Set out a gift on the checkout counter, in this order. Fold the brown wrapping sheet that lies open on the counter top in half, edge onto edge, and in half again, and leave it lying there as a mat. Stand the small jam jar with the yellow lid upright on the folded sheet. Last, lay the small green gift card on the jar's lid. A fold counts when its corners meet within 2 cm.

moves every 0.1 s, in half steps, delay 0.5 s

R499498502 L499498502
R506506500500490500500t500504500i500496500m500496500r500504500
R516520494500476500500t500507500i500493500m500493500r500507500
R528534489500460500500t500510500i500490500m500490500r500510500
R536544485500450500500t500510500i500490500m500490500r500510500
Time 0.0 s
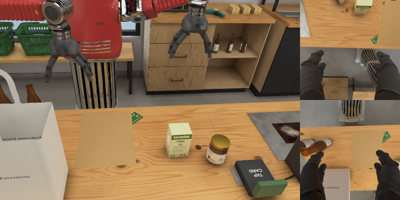C537 R432625442500600500599500513126t518426647i518574647m482574647r482426647e355577469 L542610469500600500401500487126t518574647i518426647m482426647r482574647e565568546

R540550485500444500500t500509500i500490500m500490500r500510500
R539550482498442499500t500506500i500490500m500490500r500510500e538530492
R541552483498440499500t500505500i500489500m500489500r500511500e542530493
R541552483498442499500t500505500i500489500m500489500r500511500e541532495
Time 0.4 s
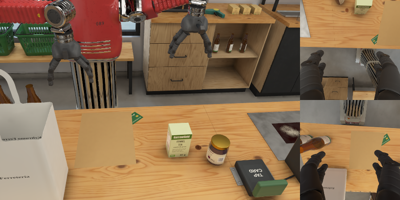C537 R434628441500600500597500524120t518432647i518568647m482568647r482432647e356578469 L542610469500600500401500487126t518574647i518426647m482426647r482574647e565568546

R540552485500442500500t500507500i500489500m500489500r500511500e545532496
R540552485500440500500t500508500i500489500m500489500r500511500
R541550483498440499500t500508500i500489500m500489500r500511500 L499496502
R541552483498440499500t500508500i500489500m500489500r500511500
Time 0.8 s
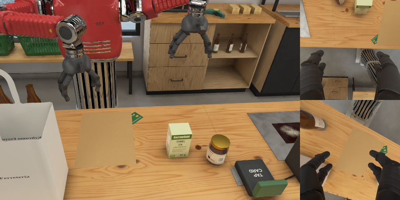C537 R443641437500600500576500565094t518443647i518554647m482554647r482446647e367587466 L542610469500600500401500487126t518574647i518426647m482426647r482574647e565568546

R541552483498442499500t500508500i500488500m500488500r500512500
R540552485500442500500t500508500i500488500m500488500r500512500
R534544485500448500500t500509500i500488500m500488500r500512500
R529536488499456498500t500510500i500494500m500494500r500506500
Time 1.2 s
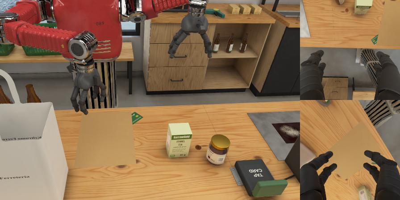C537 R452652433500600500541500591072t518452647i518541647m482541647r482459647e377594466 L542610469500600500401500487126t518574647i518426647m482426647r482574647e565568546

R519524493499470498500t500511500i500494500m500494500r500506500
R509508498498486499500t500511500i500496500m500496500r500504500
hold
R499496502t500510497i500485495m500485495r500515495
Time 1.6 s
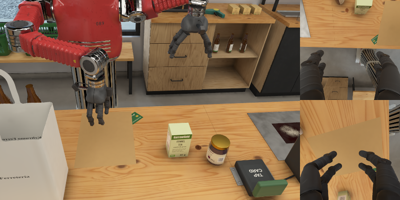C537 R460664429499600501501499600048t518462647i518527647m482527647r482473647e388601468 L542610469500600500401500487126t518574647i518426647m482426647r482574647e565568546

Rt500502500i500499500m500499500r500501500
Rt500502500i500499500m500499500r500501500
Rt500500501i500506502m500506502r500494502
R499494502
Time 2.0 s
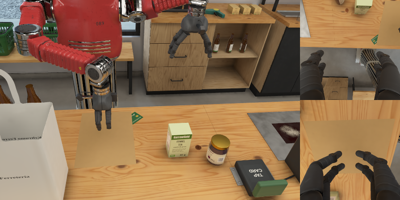C537 R463667428500600500487500599029t518475647i518521647m482521647r482479647e391604468 L542610469500600500401500487126t518574647i518426647m482426647r482574647e565568546

hold
hold
hold
R502522499e510506501
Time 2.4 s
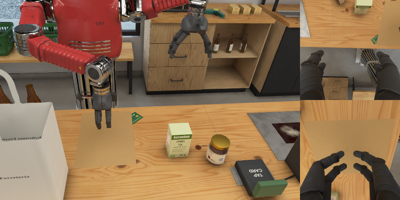C537 R463667428500600500488500599022t518479646i518517646m482517646r482483646e391604468 L542610469500600500401500487126t518574647i518426647m482426647r482574647e565568546

R506548493
R509562492
R508558494
R505546497
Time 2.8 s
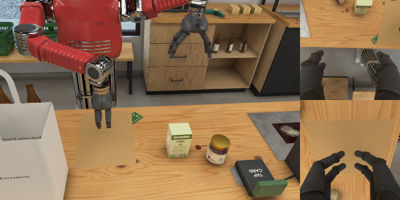C537 R462667428500600500488500599023t518480647i518519647m482519647r482481647e391604468 L542610469500600500401500487126t518574647i518426647m482426647r482574647e565568546

R500530500
R499520502
R499516502
hold
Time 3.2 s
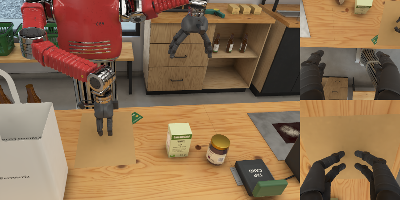C537 R464679427500600500488500599024t518480647i518519647m482519647r482480647e395609470 L542610469500600500401500487126t518574647i518426647m482426647r482574647e565568546

hold
Rm500501500
hold
Rr500499500
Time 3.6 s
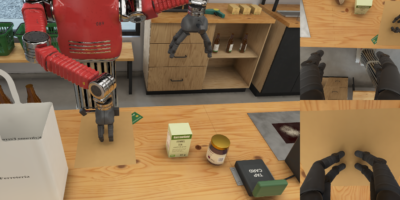C537 R464683426500600500488500599024t518480647i518519646m482519646r482480646e396612471 L542609469500600500401500487126t518574647i518426647m482426647r482574647e565568546

R499506502i500501501m500501501
R498502501
R483500508r500499501
R467500513
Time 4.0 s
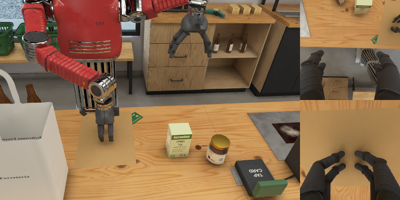C537 R464683426500600500488500599024t518480646i518520646m482520646r482480646e396612471 L542609469500600500401500487126t518574647i518426647m482426647r482574647e565568546

R447500516e433492480
R435500516i500502501e420490481
R429500515m500502501e417492484
R428502512
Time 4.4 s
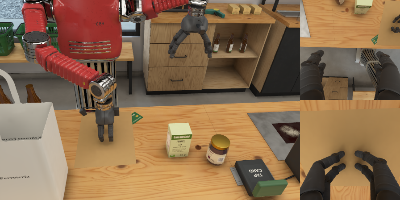C537 R463683427500600500488500599024t518480647i518519646m482519646r482480646e394612470 L542610469500600500401500487126t518574647i518426647m482426647r482574647e565568546

R435502508
R448502508
R469502506
hold
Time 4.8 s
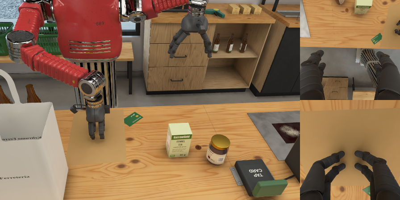C537 R451683430500600499488501599024t518480647i518519647m482520647r482480647e379610466 L542610469500600500401500487126t518574647i518426647m482426647r482574647e565568546

Ri500502501
Ri500503501m500502500
R496502505
R493502523
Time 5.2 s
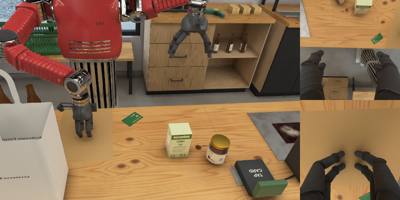C537 R441683431501600500488501599023t518480647i518519647m482520647r482480647e367610465 L542609469500600500401500487126t518574647i518426647m482426647r482574647e565568546

R491502545
R490502568m500502501r500500499
R489502580e471494500
R487500586e468492501
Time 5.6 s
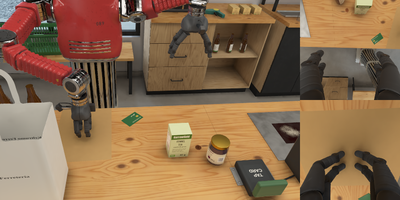C537 R441683431500600500488500599023t518480647i518519647m482520647r482480647e367610465 L542610469500600500401500487126t518574647i518426647m482426647r482574647e565568546

R489500588i500504501r500500501e477496501
R489502586r500500501e479500502
R488502582e485504502
R489502574e489500501
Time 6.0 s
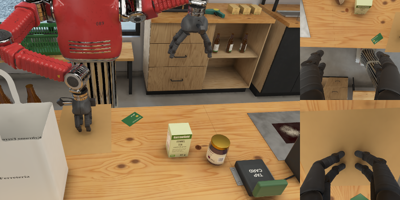C537 R439683443500600499488501599023t518480647i518519646m482520646r482480646e361609465 L542610469500600500401500487126t518574647i518426647m482426647r482574647e565568546

R490502562500500500500e489500501
R493504538490500499500
R496506522478500498500i500501500m500501500
R499506512470500497500i500498499m500499499
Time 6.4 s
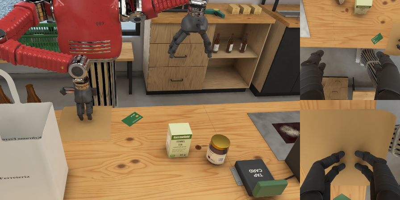C537 R437683460500600499488501599024t518480647i518520647m482520647r482480647e357608465 L542610469500600500401500487126t518574647i518426647m482426647r482574647e565568546

R499508510464500496500
R499508510461500497500
R497508510461500497500i500499500m500499500r500502500
R498510508461500497500
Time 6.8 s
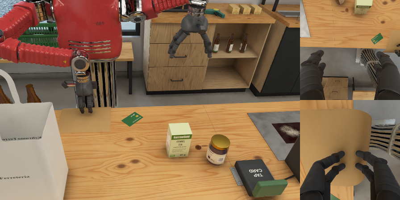C537 R436683468502600491488509599027t518480647i518523647m482522647r482479647e355607466 L542609469500600500401500487126t518574647i518426647m482426647r482574647e565568546

R498510506462500495500
R498508506462500495500
R498508506462500495500r500503499
R501508504464500496500
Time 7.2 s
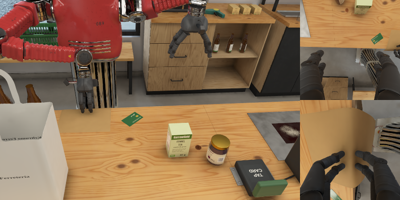C537 R436685469504594465488535593025t518480647i518521646m482520646r482479647e358607465 L542610469500600500401500487126t518574647i518426647m482426647r482574647e565568546

R501504504470500497500
R499502502482500499500
R499500502
hold
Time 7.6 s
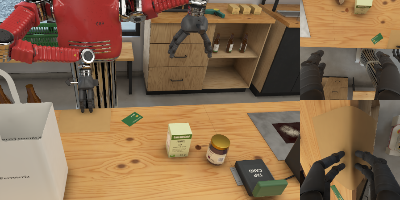C537 R436686469508580441490560579024t518480647i518520646m482520646r482479647e365611465 L542610469500600500401500487126t518574647i518426647m482426647r482574647e565568546

hold
Rr500500501
hold
hold
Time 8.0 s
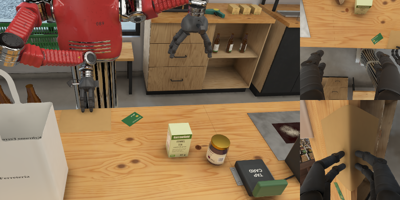C537 R436687469509571430491571570024t518480647i518520646m482520647r482481646e370613466 L542609469500600500401500487126t518574647i518426647m482426647r482574647e565568546

Rr500501500
R499496502t500504500i500496500m500496500r500505500
Rt500505500i500495500m500495500r500506500
R499496502t500505500m500495500
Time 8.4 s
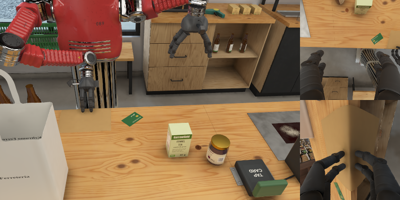C537 R436687469509571430491571570024t518480647i518520646m482520647r482480647e370613466 L542609469500600500401500487126t518574647i518426647m482426647r482574647e565568546

R499496502t500506500i500494500m500494500r500507499
R499496502t500506500m500494500r500508499
R499496502t500506499i500494499m500493499
R499498502t500501499i500493499m500492499r500508499
